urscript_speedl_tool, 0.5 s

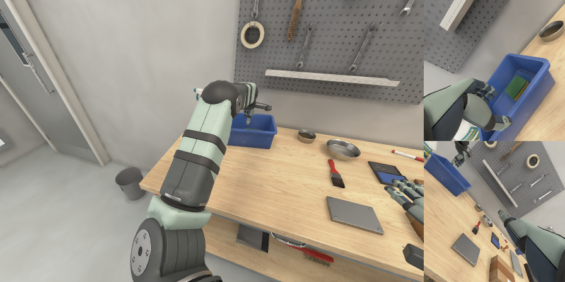R 393 340 169, 15 94 31, 39 -34 85, 25, tips 46 87 63, 23 121 81, 4 128 86, -15 123 80. L 179 395 695, 2 100 6, -27 6 -96, 48, tips 13 -9 105, 17 -70 106, 3 -70 105, -11 -71 102. Camera 582, 0 60 80, 100 0 0

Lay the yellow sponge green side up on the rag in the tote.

speedl(in_tool([0.000, -0.001, -0.001, 0.00, 0.00, 0.00]), a=5) # right
rq_move(177) # right
set_thumb([0.000, 0.000, 0.000]) # right
set_index([0.000, 0.000, 0.000]) # right
set_middle([0.000, 0.000, 0.000]) # right
set_ring([0.000, 0.000, 0.000]) # right
speedl(in_tool([-0.018, 0.042, -0.090, 0.00, 0.00, 0.00]), a=5) # left
rq_move(0) # left
set_thumb([0.000, 0.030, -0.003]) # left
set_index([0.000, -0.029, -0.004]) # left
set_middle([0.000, -0.030, -0.002]) # left
set_ring([0.000, -0.025, 0.000]) # left
